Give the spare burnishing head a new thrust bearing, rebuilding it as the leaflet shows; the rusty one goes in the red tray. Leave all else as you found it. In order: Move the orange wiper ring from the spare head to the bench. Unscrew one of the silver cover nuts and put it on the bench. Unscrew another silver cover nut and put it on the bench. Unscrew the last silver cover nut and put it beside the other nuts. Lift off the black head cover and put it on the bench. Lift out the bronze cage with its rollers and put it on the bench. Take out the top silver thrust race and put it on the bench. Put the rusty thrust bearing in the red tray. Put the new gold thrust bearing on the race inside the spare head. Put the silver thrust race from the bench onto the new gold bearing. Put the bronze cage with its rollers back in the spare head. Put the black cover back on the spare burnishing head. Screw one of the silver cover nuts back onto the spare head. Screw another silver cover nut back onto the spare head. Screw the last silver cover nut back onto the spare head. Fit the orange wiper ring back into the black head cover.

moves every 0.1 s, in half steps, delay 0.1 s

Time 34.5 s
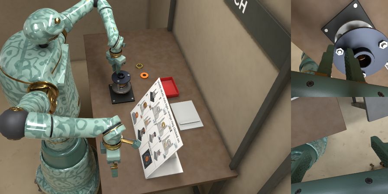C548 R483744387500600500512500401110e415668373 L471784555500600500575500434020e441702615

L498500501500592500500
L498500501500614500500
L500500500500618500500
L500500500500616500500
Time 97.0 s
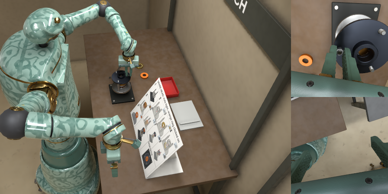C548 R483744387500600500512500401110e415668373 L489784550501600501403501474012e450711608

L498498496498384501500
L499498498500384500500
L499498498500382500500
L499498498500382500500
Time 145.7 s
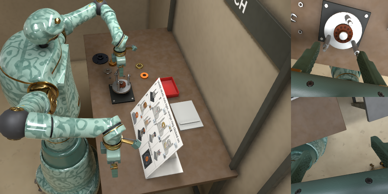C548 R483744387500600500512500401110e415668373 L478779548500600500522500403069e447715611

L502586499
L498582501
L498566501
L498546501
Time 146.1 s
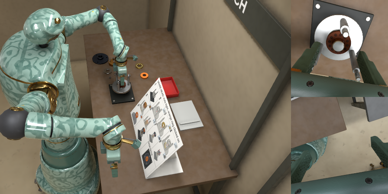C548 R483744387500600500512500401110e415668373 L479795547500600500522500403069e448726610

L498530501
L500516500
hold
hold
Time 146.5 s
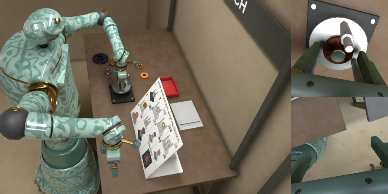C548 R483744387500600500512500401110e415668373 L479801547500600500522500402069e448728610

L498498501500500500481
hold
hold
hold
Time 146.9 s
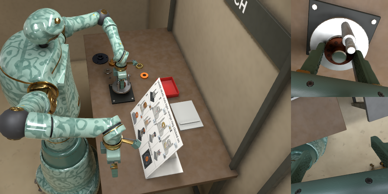C548 R483744387500600500512500401110e415668373 L479801548500600500522500402053e448728610

hold
L500498496499500498496
hold
hold
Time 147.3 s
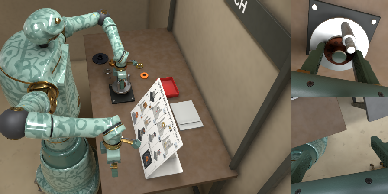C548 R483744387500600500512500401110e415668373 L479801548500600500522500403053e448728610

hold
L500486496498502501490
L500474496
L500460496
L500448496
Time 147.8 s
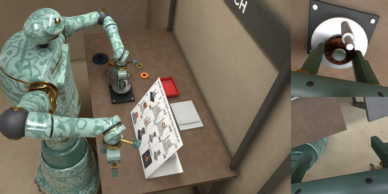C548 R483744387500600500512500401110e415668373 L479798548500600500521500402053e448725610

L500428496
L500416500
L508424503502500499500
L523442506
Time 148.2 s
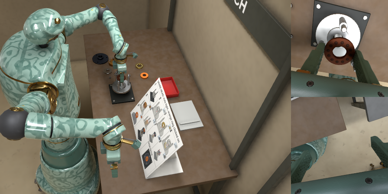C548 R483744387500600500512500401110e415668373 L479783547501600500521499402053e447716611

L552466510502502495500
L580486514499506489500
L600500517500508487500
L608508520501508484500
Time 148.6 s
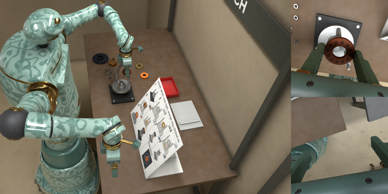C548 R483744387500600500512500401110e415668373 L492777549505600500519499402053e450715609

L610522519502508481500
L607534518502508481500
L603548518502508481500
L597556516502508481500
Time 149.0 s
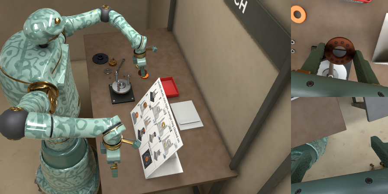C548 R483744387500600500512500401110e415668373 L515782554516599500513498401053e455722602

L596560517502508481500
L594560518502508481500
L588556516502508481500
L578550513503506483500
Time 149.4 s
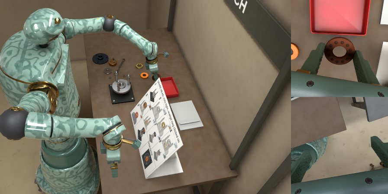C548 R483744387500600500512500401110e415668373 L536795557527596500506498400053e460732592

L558536509503504487500
L535522507503504492500
L515510504502502495500
L504502500
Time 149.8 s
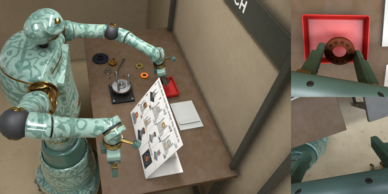C548 R483744387500600500512500401110e415668373 L546803559533594501503500400053e463736586

hold
hold
L499510503
L500524504
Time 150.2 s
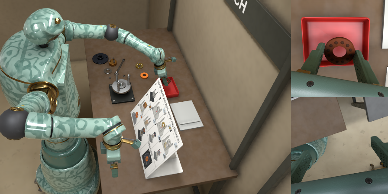C548 R483744387500600500512500401110e415668373 L547804559534594501503500400053e463736585

L499544503
L498558501
L498552501
L498538501499500498507
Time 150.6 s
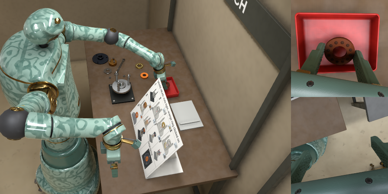C548 R483744387500600500512500401110e415668373 L547814560534594501503500400053e462742582

L500526500
L498520501
hold
hold
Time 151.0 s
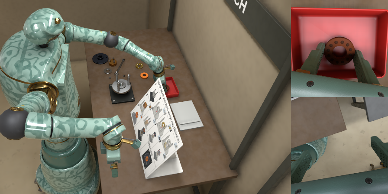C548 R483744387500600500512500401110e415668373 L547819560535594501503500400053e462744580

hold
L500502500500500500514
L500502500500500500511
hold
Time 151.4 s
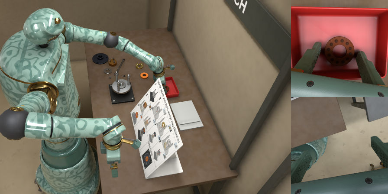C548 R483744387500600500512500401110e415668373 L547819560535594501503500400064e462745580

hold
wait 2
L500486500
L498470501
L496448504
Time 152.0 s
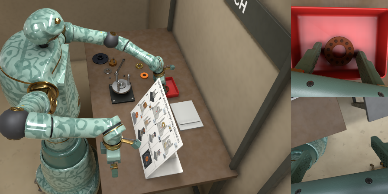C548 R483744387500600500512500401110e415668373 L547817560535594501503500400064e462743581

L489434514501498502500
L474444533501496506500e486466549
L457464553498496510505e478470560
L442484571496494515500
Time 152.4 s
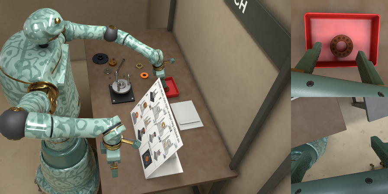C548 R483744387500600500512500401110e415668373 L543806565532595502505500400064e459737592

L433496585495492518500
L429500591496490520500
L428502589496490520500
L428502589498490519500
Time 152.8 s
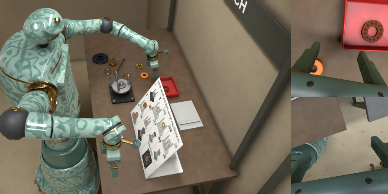C548 R483744387500600500512500401110e415668373 L529804582521598501511498401069e449734606

L426500590498492519500
L428500589498492519500
L431502586498490519500
L441504574499492516500
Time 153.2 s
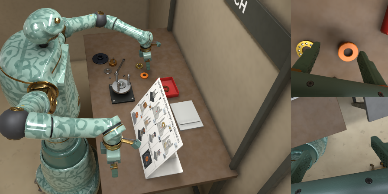C548 R483744387500600500512500401110e415668373 L514805601508600500518499402069e439733615

L453508559500494513500
L470516535500496509500
L487520515
L496514506
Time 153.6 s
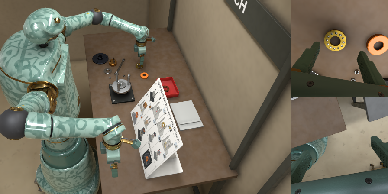C548 R483744387500600500512500401110e415668373 L505807611500600500522500402069e436733618

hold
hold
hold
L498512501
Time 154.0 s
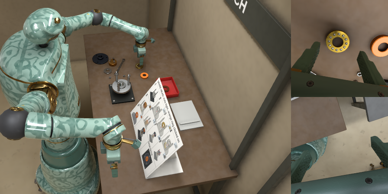C548 R483744387500600500512500401110e415668373 L505809612500600500522500402069e436733618

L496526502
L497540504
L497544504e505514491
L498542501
